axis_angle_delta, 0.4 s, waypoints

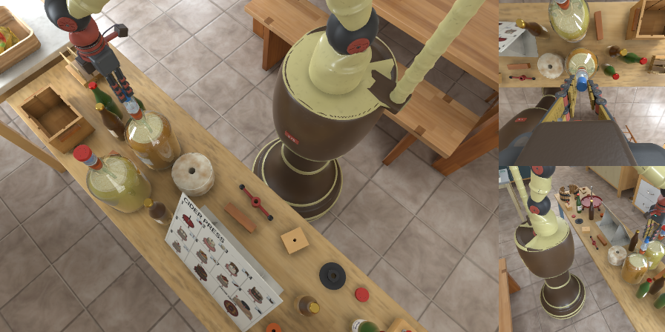R 527 -397 430, 0 0 -100, 1 -100 0, 23. Base. Camera 669 226 1191, -27 -25 -93, -68 74 0

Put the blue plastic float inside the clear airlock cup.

position: 0.0 0.0 -1.9; rotation: -0.73 -0.67 0.14 0.1; gripper: 1.5
base: 0.0 0.0 0.0
